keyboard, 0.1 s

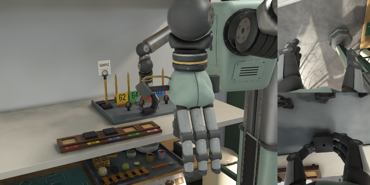R 29 491 1440, 2 100 0, 93 -2 37, 46, tips 0 -32 144, 23 31 146, 0 31 146, -23 31 146. L 86 243 494, 0 100 0, -14 0 99, 126, tips 0 76 145, 23 -74 147, 0 -74 147, -23 -74 147. Base. Camera 527, -1 27 96, 100 3 0

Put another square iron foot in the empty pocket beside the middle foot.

R> a5 s3 x15
